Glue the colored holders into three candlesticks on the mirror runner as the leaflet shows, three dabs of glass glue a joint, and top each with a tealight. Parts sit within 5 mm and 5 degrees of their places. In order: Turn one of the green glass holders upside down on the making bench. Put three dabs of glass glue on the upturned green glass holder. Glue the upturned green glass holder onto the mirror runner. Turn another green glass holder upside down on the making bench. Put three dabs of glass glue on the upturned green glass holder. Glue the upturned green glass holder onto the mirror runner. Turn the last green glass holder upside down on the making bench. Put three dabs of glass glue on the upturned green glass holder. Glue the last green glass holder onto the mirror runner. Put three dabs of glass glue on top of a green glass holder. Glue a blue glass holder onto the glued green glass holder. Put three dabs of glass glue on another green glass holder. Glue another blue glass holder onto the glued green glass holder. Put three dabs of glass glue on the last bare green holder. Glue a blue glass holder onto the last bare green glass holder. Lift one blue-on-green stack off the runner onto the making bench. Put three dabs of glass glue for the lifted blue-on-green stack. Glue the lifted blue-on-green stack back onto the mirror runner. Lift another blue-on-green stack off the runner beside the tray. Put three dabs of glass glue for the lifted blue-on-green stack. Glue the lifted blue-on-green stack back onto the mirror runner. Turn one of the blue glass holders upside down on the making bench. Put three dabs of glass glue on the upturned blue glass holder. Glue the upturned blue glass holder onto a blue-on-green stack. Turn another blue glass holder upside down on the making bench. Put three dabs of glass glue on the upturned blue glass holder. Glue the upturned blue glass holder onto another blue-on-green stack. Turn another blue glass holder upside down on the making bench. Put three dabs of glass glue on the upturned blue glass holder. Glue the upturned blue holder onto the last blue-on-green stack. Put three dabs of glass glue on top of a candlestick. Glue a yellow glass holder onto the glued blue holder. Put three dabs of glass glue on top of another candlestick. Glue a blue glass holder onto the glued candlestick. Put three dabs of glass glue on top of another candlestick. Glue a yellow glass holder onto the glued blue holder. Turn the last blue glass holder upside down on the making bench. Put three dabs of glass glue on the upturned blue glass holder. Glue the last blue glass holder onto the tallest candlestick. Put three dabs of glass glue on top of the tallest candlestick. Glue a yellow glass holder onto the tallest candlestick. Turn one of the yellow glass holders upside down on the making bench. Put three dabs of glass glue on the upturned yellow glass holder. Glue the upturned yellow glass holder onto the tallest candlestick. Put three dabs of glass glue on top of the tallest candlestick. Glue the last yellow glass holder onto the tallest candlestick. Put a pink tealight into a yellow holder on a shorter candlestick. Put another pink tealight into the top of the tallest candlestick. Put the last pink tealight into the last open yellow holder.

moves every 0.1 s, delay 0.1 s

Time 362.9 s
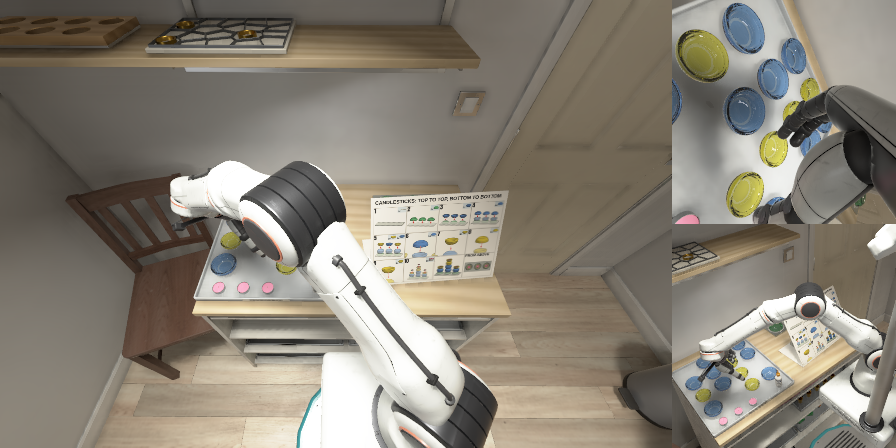C549 R444672386545587478503523597096t521508677i534625678m509625678r486557594l470555584e489557310 E500550

R495501506506515505500
R495500507507515506500
R495500507507515506500
R495499507507515505500
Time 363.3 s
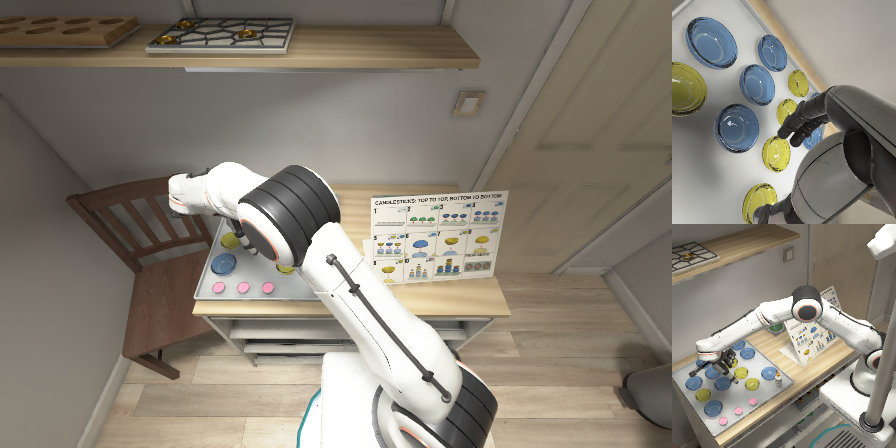C549 R440673389532592478524515596096t521508677i534625678m509625678r486557594l470555584e487560312 E500550

R496499507508515505500
R496499508508514505500
R496499508508514505500
R496499508508514505500
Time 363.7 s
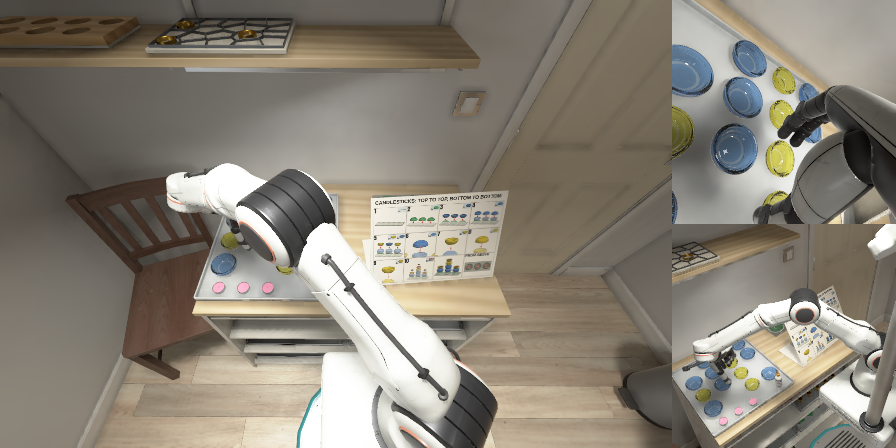C549 R437673394520597483545507589096t521508677i534625678m509625678r486557594l470555584e486562313 E500550

R496499507507514505500
R496499507507515505500
R496498507508515505500
R496499507508514505500
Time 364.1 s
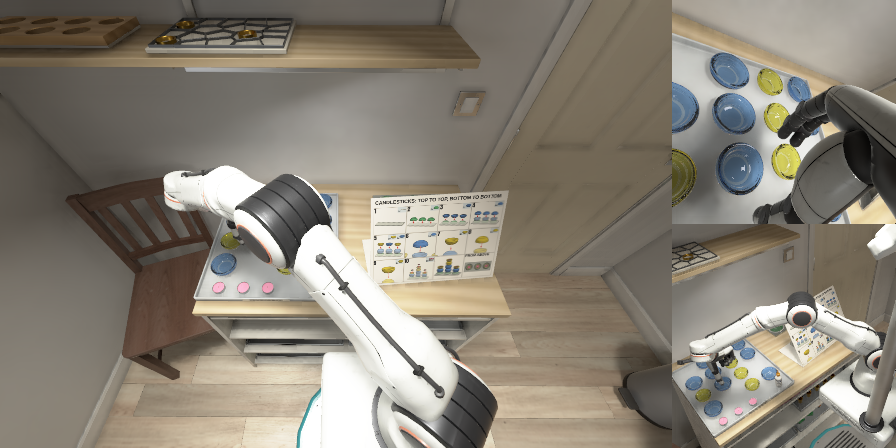C549 R434673398509599491564501577096t521508677i534625678m509625678r486557594l470555584e484566314 E500550

R497501506507513505500
R497505505505510504500
R498510504504508503500
R500515502503504502500
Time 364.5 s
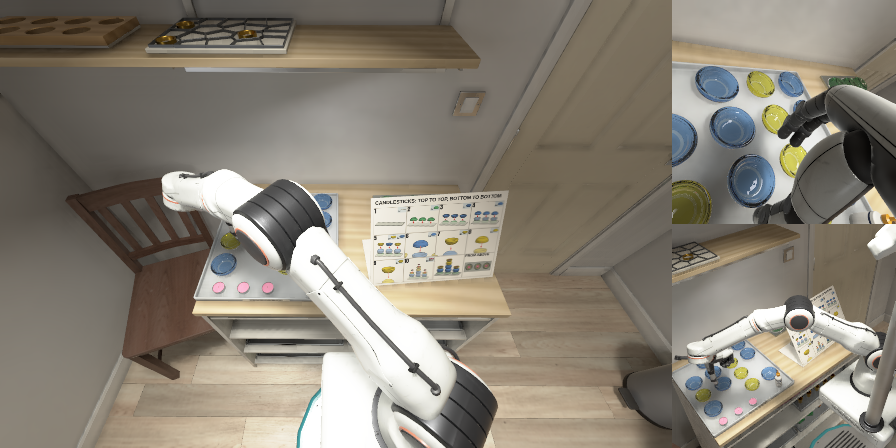C549 R432675401502600499577499564096t521508677i534625678m509625678r486557594l470555584e482569316 E500550

R502518500501502501500
R502518499
R501515499
R501510499
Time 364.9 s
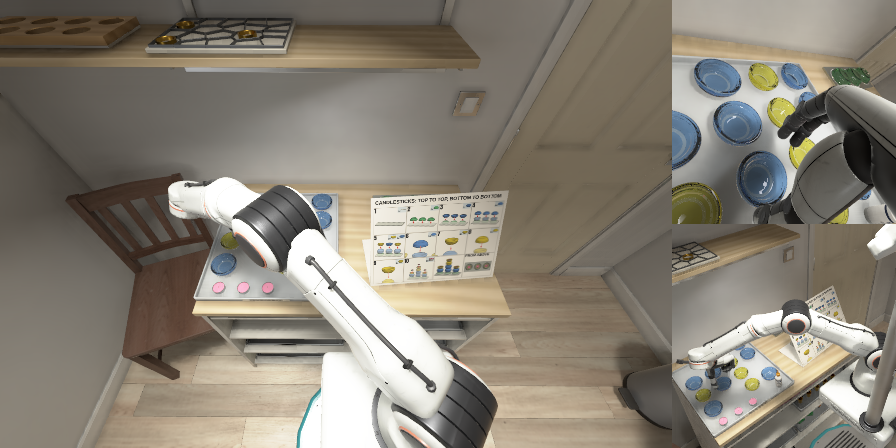C549 R432683402500600501579499562096t521508677i534625678m509625678r486557594l470555584e480573317 E500550

R500505499
hold
hold
hold
hold
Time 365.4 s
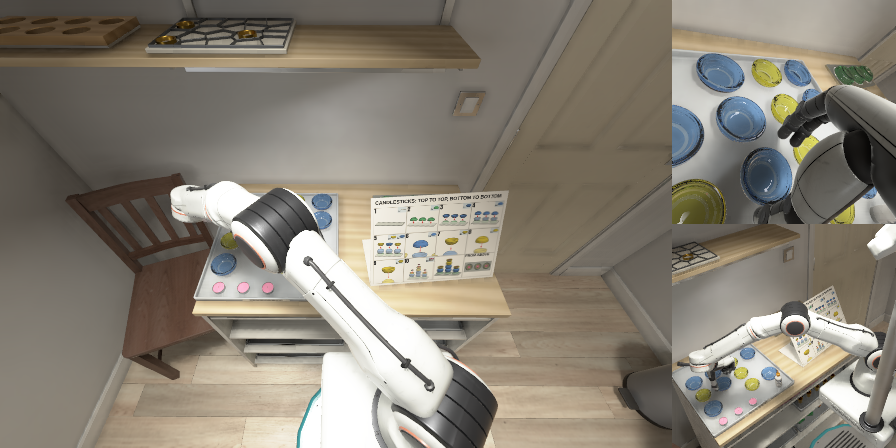C549 R432686402500600501579499562096t521508677i534625678m509625678r486557594l470555584e480575318 E500550

hold
hold
R501499498
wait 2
R501498499
hold
R502499499
R502502499
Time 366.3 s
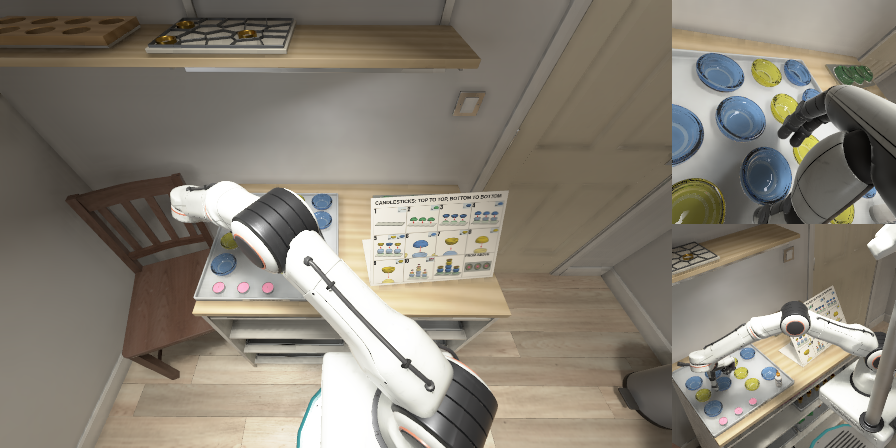C549 R432686401500600501579499562096t521508677i534625678m509625678r486557594l470555584e480575318 E500550

R502505499
R503509499
R503511499
R502512499
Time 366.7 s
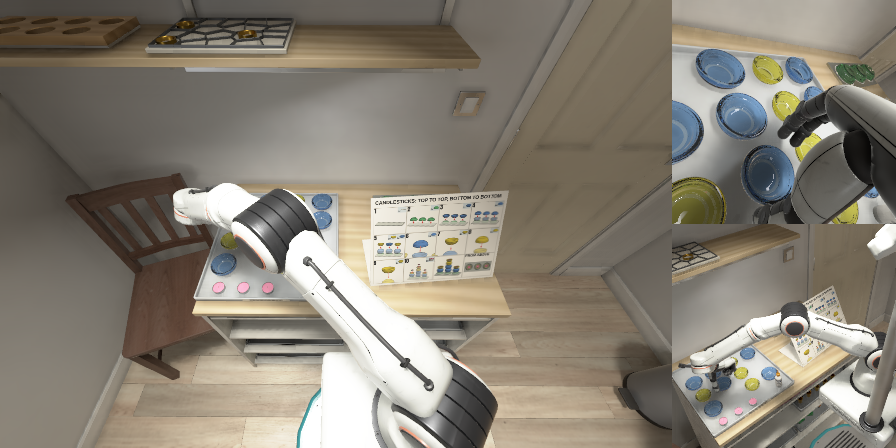C549 R433689401500600501579499562096t521508677i534625678m509625678r486557594l470555584e479576318 E500550

R501510499501500500500
R501509499
R501507499
R501505500
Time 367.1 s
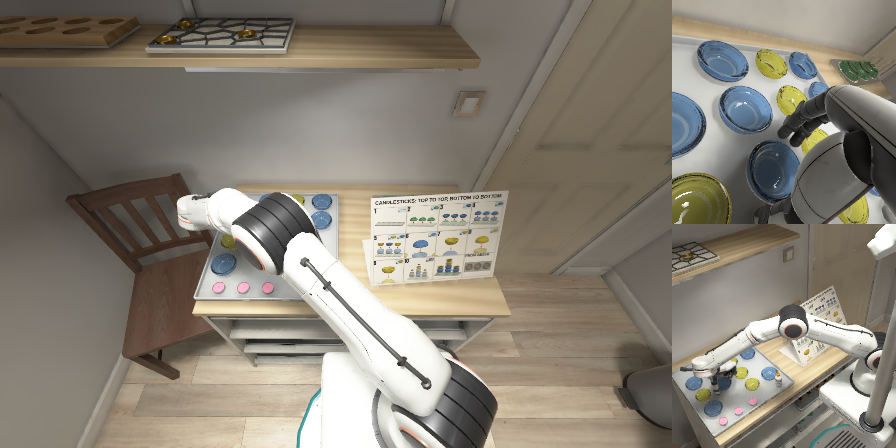C549 R433694401501600501579499562096t521508677i534625678m509625678r486557594l470555584e478578319 E500550

R501502500
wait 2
Rt500501500i500498500m500497500
Rt500503500i500496500m500495500
Rm500495500
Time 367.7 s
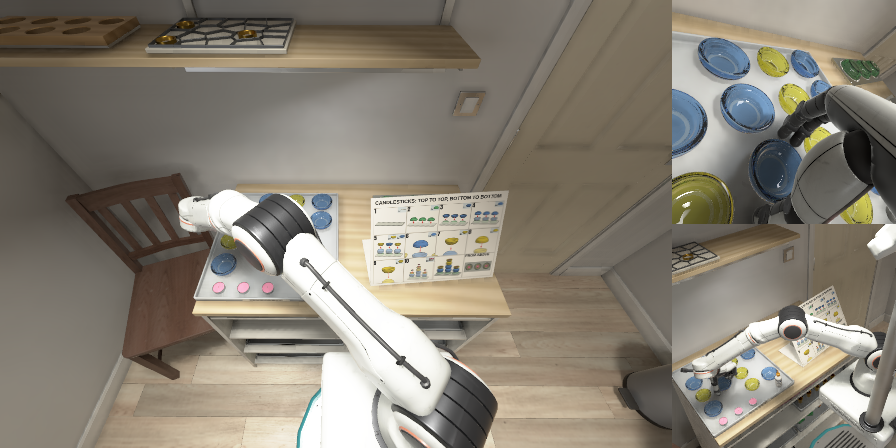C549 R433695402501600501579499562096t521508677i534625678m509625678r486557594l470555584e478579319 E500550

Rt500503500i500496500m500495500
Rt500503500i500496500m500495500
Ri500496500m500495500
Rt500503500i500496500m500499500
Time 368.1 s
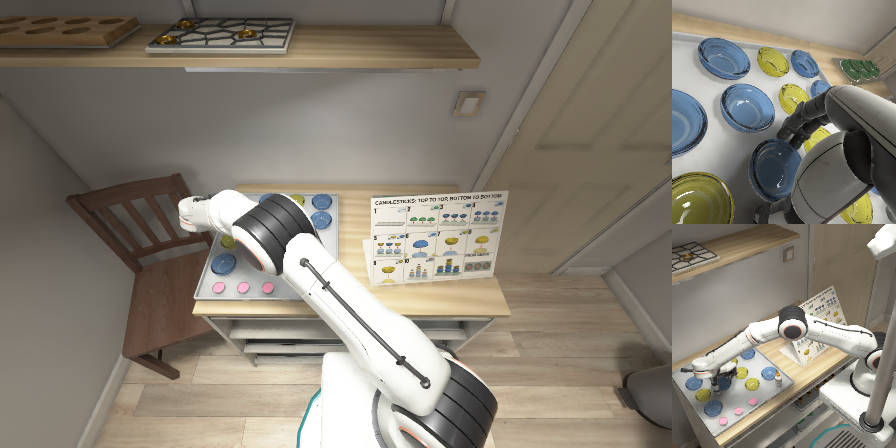C549 R433695402501600501579499562086t521511677i534620678m509618678r486557594l470555584e478579319 E500550

Rt500503500i500495500
hold
Ri500499500m500497500
Rt501507500i500497500m500495499r500500496l500501497
Rt501512499i499495499m500493498l501501496
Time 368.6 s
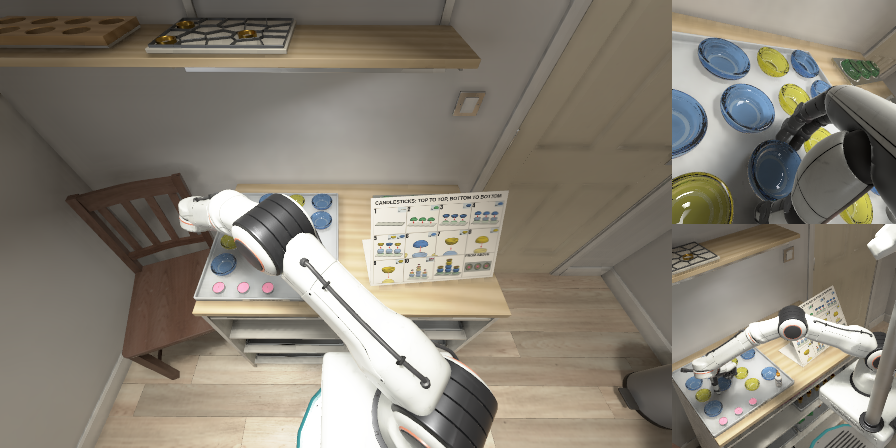C549 R433695402501600501579499562082t521513677i534616678m509616678r486557593l470555584e478579319 E500550

Rr500500496
Rt500513499i499493499m500493499r500500496l501501496
Rr500500496
Rr500501496l500501497
